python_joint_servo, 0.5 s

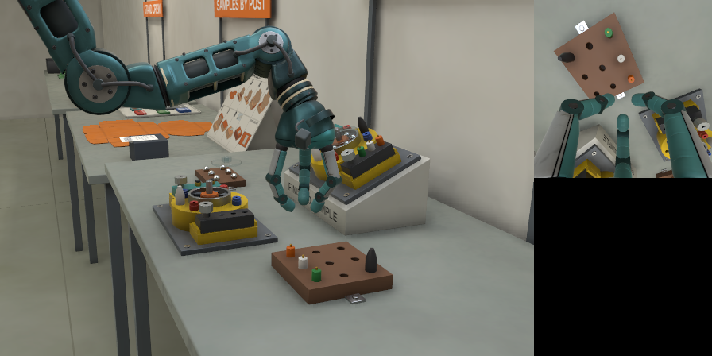R joints 45 19 87 -31 -80 -130, 356 -354 112, 0 1 -100, 12 99 1, 30, tips 0 -23 153, 20 12 152, -21 12 152. Torso joints 845. Base. Camera -462 -737 400, 84 46 -27, 48 -88 0
arm.servo_j([0.785, 0.324, 1.518, -0.535, -1.397, -2.269])
arm.gripper.move(0.030)
arm.move_thumb(0.000, -0.023, 0.153)
arm.move_index(0.020, 0.012, 0.152)
arm.move_middle(-0.021, 0.012, 0.152)
torso.move(0.845)
base.move(0.000, 0.000, 0.000)

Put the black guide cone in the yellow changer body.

arm.servo_j([0.988, 0.600, 0.933, -0.493, -1.010, -2.316])
arm.move_thumb(0.000, -0.023, 0.152)
arm.move_index(0.021, 0.011, 0.152)
